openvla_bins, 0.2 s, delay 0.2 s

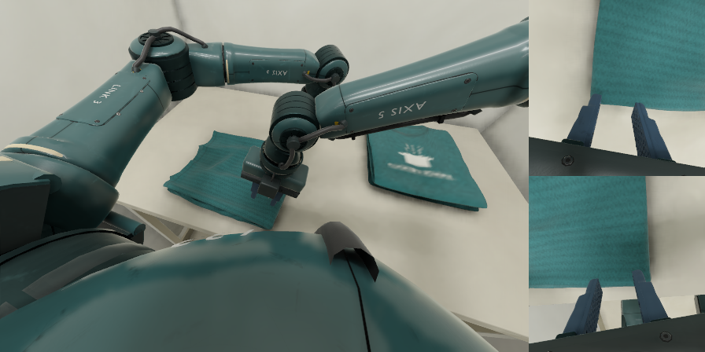R 0 46 400, -19 56 81, 93 36 -3, 36. L 87 -105 523, -20 53 82, -91 -42 5, 36. Base. Head 20 52. Camera 433, 0 -62 -79

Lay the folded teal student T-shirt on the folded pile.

133 132 129 128 129 129 84 130 132 129 128 128 128 84 128 128 128 128 128
